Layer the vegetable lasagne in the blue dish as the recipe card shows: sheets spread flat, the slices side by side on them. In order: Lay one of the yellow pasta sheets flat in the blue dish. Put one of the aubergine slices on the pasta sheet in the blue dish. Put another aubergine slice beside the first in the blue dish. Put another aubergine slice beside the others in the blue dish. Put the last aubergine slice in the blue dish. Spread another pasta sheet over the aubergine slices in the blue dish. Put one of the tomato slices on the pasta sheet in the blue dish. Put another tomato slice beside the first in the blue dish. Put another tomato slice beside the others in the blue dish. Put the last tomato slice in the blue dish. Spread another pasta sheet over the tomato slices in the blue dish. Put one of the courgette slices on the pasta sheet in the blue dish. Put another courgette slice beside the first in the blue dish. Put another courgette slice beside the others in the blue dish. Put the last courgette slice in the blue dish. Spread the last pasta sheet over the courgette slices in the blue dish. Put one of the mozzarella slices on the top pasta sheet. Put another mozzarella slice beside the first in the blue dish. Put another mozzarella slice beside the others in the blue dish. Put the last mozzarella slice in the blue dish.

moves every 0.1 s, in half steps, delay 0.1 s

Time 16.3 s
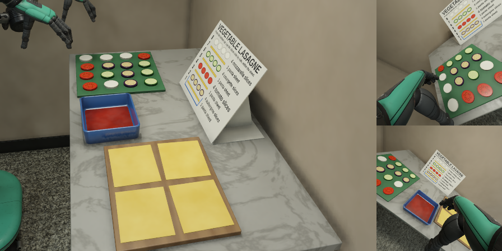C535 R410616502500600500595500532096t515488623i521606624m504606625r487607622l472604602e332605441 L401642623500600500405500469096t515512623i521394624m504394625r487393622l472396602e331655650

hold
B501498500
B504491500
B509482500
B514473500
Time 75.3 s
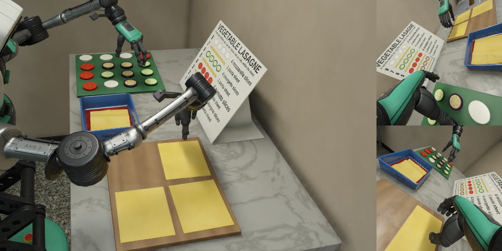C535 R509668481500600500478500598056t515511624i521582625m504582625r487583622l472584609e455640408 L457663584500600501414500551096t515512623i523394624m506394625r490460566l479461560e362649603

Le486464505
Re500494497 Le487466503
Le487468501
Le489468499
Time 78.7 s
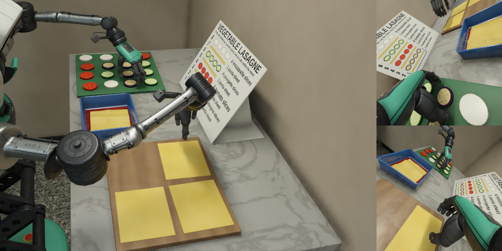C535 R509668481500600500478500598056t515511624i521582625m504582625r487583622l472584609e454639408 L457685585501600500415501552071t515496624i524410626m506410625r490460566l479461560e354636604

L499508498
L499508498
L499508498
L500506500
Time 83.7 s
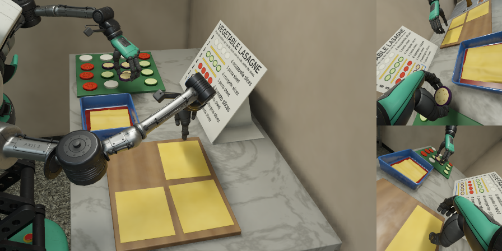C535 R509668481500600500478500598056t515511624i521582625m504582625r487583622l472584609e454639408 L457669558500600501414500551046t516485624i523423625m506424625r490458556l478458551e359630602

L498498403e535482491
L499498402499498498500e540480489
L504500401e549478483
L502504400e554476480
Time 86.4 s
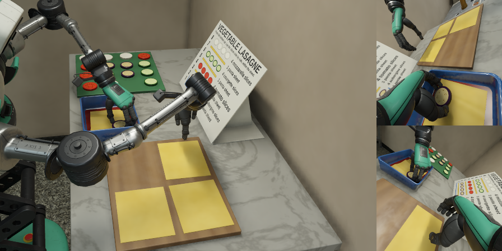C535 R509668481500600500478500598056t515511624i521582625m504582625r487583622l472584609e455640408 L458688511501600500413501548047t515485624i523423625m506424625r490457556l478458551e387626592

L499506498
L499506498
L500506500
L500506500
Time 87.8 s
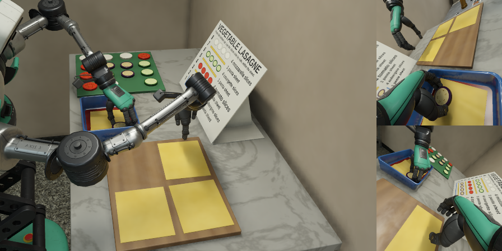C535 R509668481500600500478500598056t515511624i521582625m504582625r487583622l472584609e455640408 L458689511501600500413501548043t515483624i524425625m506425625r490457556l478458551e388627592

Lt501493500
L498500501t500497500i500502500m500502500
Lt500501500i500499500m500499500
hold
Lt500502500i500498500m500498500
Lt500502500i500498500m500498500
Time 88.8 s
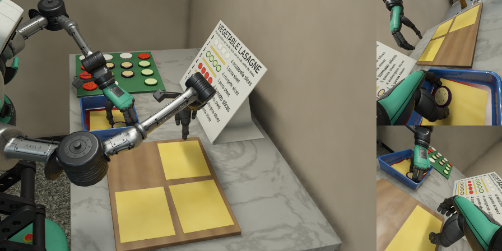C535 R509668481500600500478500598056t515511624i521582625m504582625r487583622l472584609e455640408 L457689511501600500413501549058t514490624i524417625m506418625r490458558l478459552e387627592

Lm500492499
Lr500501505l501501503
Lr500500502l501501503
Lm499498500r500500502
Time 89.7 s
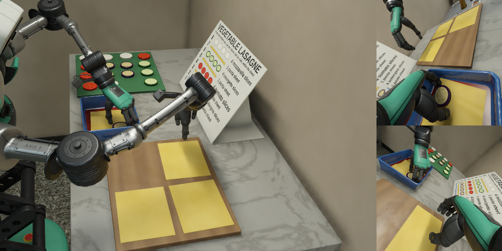C535 R509668481500600500478500598056t515511624i521582625m504582625r487583622l472584609e455640408 L457689511501600500413501549064t515492624i524415625m507412625r490460566l479461559e387627592

hold
L501498502m499501500
hold
L501494502
L498486501
L498472501
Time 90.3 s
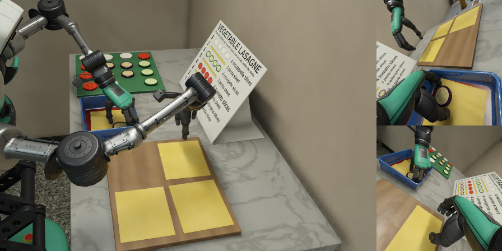C535 R509668481500600500478500598056t515511624i521582625m504582625r487583622l472584609e455640408 L458688511501600500413501549062t515492624i524415625m506414626r490460566l479461559e387626592

L498454501
L498438507
L497426524
L495434546e461486516
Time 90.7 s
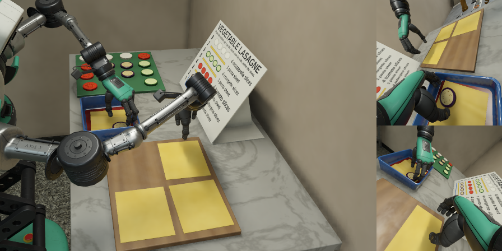C535 R509668481500600500478500598056t515511624i521582625m504582625r487583622l472584609e455640408 L457678512501600500413501548063t515492624i524415625m506413626r490460566l479461559e384623593

L495458573m501501499e446500526
L494484590e438516530
L493498599m501500500e437526531
L495502597501502502500
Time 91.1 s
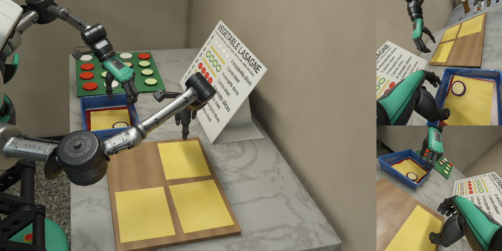C535 R509668481500600500478500598056t515511624i521582625m504582625r487583622l472584609e455639408 L457670524501600500413501548062t515492624i524415625m506414625r490460566l479461559e375624597

L495498597
L489504594
L492500597
L492502597
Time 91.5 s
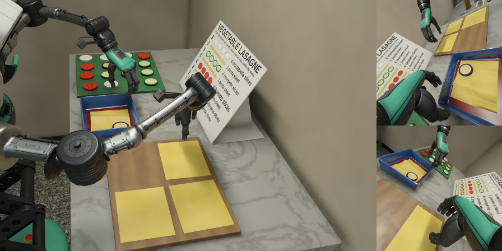C535 R509668481500600500478500598056t515511624i521582625m504582625r487583622l472584609e454639408 L455671546501600500413501549063t515492624i524415625m507414625r490460566l479461559e361631602

L493504599
L495502597500502500500
L495502597
L495502597
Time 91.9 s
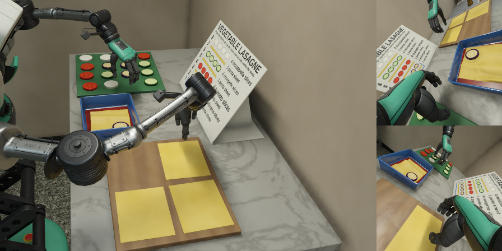C535 R509668481500600500478500598056t515511624i521582625m504582625r487583622l472584609e454639408 L454671564501600500413501550063t515492624i524415625m507414625r490460566l479461559e355634603

L496502596
L498498595501500502500
L497498593e496498501
L494502593e497496500
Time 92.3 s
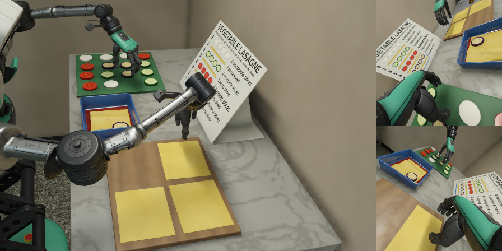C535 R509668481500600500478500598056t515511624i521582625m504582625r487583622l472584609e454639408 L453672586500600500414500550063t515492624i524415625m507414625r490460566l479461559e351636604

L490516591500502500500
L489536579
L494554551
L500556524
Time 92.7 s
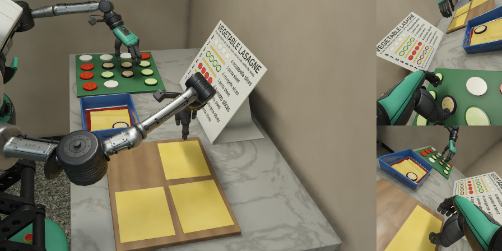C535 R509668481500600500478500598056t515511624i521582625m504582625r487583622l472584609e454639408 L451676603500600499414500551063t515492624i524415625m507414625r490460566l479461559e350637604

L502544506
L501526502
L499512498
hold
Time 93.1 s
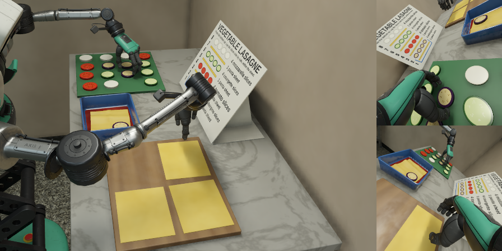C535 R509668481500600500478500598056t515511624i521582625m504582625r487583622l472584609e454639408 L452684604500600500414500551063t515492624i524415625m507414625r490460566l479461559e351638604

hold
hold
L502502499t500504500i500496500m500497500
L502506499
L500510497
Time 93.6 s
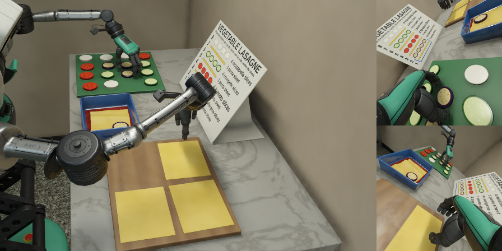C535 R509668481500600500478500598056t515511624i521582625m504582625r487583622l472584609e454639408 L452685604500600500414500551066t515494624i524412625m507412625r490460566l479461559e350638604

L499512498
L499510498
L500508500
L500506500
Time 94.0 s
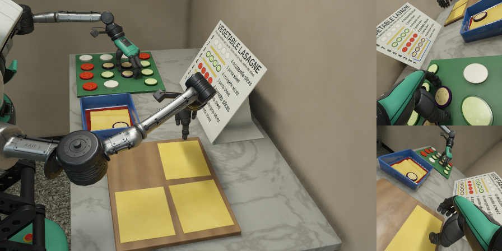C535 R509668481500600500478500598056t515511624i521582625m504582625r487583622l472584609e454639408 L452687604500600500414500551070t515496624i524411625m507411625r490460566l479461559e351639604

L500504500
L498504501
L500498500m499499500
L500498500
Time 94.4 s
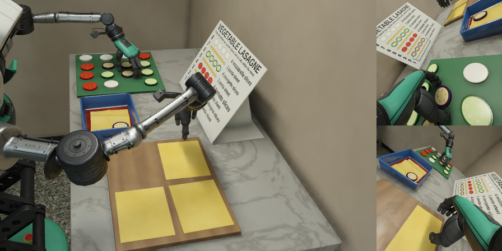C535 R509668481500600500478500598056t515511624i521582625m504582625r487583622l472584609e454639408 L452688604500600500414500551070t515496624i524411625m507411625r490460566l479461559e350639604

hold
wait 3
Lt500494500i500506500m500505500
hold
Lt500494500i500506500m500505500
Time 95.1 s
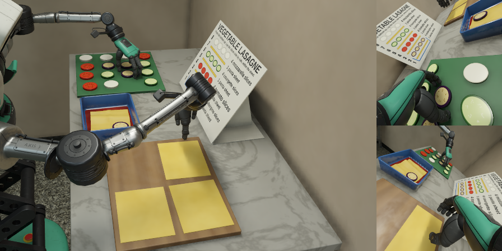C535 R509668481500600500478500598056t515511624i521582625m504582625r487583622l472584609e454639408 L452688604500600500414500551068t515495624i524412625m506411625r490460566l479461559e351639604

Lt500495500i500505500m500505500
Lt500495500i500505500m501505500
Lt500496500i500505500m501505500
Lt500496500i500505500m500505500
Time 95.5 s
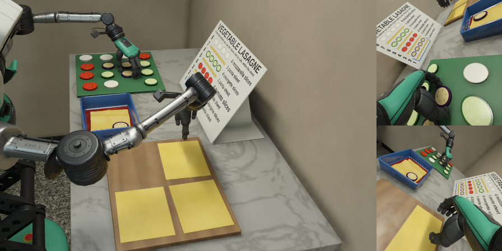C535 R509668481500600500478500598056t515511624i521582625m504582625r487583622l472584609e454639408 L452688604500600500414500551053t515488624i524420625m506418625r490460566l479461559e351639604

Lt500501500i499500500m500505500
L498500501i500499500m500505500
Lt500496500i500502500m500501500
Lt500490499i500504499m500501499r500500498l500499498
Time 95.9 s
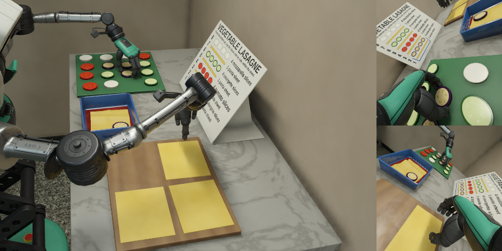C535 R509668481500600500478500598056t515511624i521582625m504582625r487583622l472584609e454639408 L452688604500600500414500551049t515487624i524422625m506423626r490460566l479461559e351639604

Lt500488499i499505500m500502499r500500497l501500497
Lm500504499l501499497
L500498500t501491499i500505500r500500497l501499497
L502490499m500505499r500500497
L500480497r500500497l500500498
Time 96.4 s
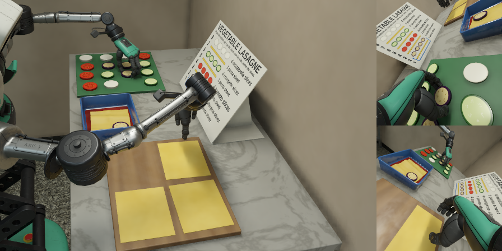C535 R509668481500600500478500598056t515511624i521582625m504582625r487583622l472584609e454639408 L452688604500600500414500551047t515485624i524423626m506422625r490460563l479460556e351639604

L500460497i499505499r500500497l500500498
L499444496
L497426487r500499497l500499498
L492422475
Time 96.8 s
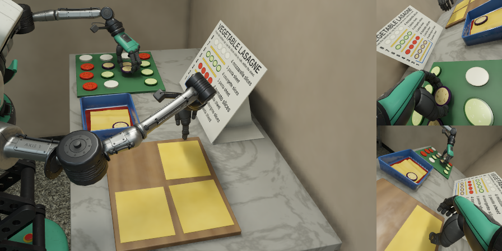C535 R509668481500600500478500598056t515511624i521582625m504582625r487583622l472584609e454639408 L452679603500600500414500551046t515485624i524423625m507423625r491460559l479460553e351637604

L486438451
L484464427500500500500r499499499l500499499
L483486411
L486496408
